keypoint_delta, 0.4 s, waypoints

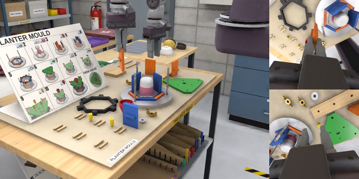R 84 317 1186, -1 100 1, 74 0 67, 30. L -47 238 976, 1 100 0, 98 -1 22, 9. Base. Camera 467, 0 38 93, 100 0 0

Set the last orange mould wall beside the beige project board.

R507490375494500510508500489 L401566428489501490507500511 B500500500
